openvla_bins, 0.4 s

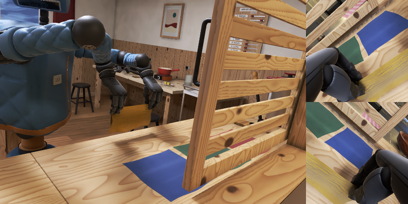R -148 35 977, -12 96 25, 70 26 -66, 0, tips 17 32 124, 24 48 124, 6 50 124, -13 48 121. L -14 18 1112, -12 96 25, -71 -26 66, 0, tips 17 -35 124, 24 -52 125, 6 -50 125, -13 -48 121. Camera 439, 12 -96 -25

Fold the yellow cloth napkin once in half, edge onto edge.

127 128 128 128 128 128 0 128 128 128 128 128 128 128 128 128 128 128 128 128 128 128 128 128 128 1 128 128 128 128 128 128 128 128 128 128 128 128
